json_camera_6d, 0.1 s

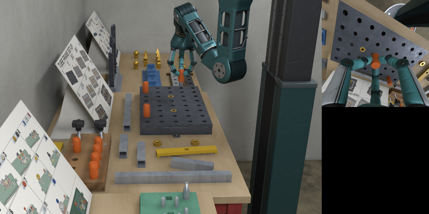R 79 -135 1622, -2 93 37, -1 37 -93, 18, tips 0 -17 151, 15 9 151, -15 9 151. Base. Camera 599, 1 -93 -37
{"arm": {"position": [0.079, -0.135, 1.622], "rotation": [1.000, 0.026, -0.003, -0.012, 0.369, -0.929], "gripper": 0.018, "thumb": [0.000, -0.017, 0.151], "index": [0.015, 0.009, 0.151], "middle": [-0.015, 0.009, 0.151]}, "base": [0.000, 0.000, 0.000]}

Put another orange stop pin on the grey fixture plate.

{"arm": {"position": [0.098, -0.146, 1.655], "rotation": [0.992, 0.061, -0.110, -0.125, 0.370, -0.921], "gripper": 0.003, "thumb": [0.000, -0.001, 0.142], "index": [-0.005, -0.003, 0.138], "middle": [0.005, -0.005, 0.138]}, "base": [0.000, 0.000, 0.000]}
